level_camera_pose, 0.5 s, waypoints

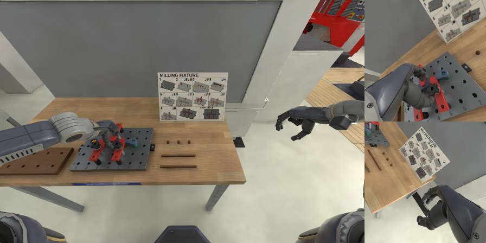R 396 387 321, 0 100 0, -44 0 90, 41, tips 15 19 124, 24 74 125, 7 75 126, -10 40 66, -21 39 60. L -306 481 354, 0 100 -1, 7 -1 -100, 51, tips 15 -13 125, 23 -79 126, 6 -80 125, -10 -40 66, -21 -39 60. Base. Head 0 46. Camera 1480, 0 72 70, 100 0 0
R599597330500600500456500590041t500500500i500500500m500500500r500500500l500500500 L424620338500600499507499400051t500500500i500500500m500500500r500500500l500500500 B500500500 E500500

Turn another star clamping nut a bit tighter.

L424628339500600500514500401051t501500500m500499500l500500499
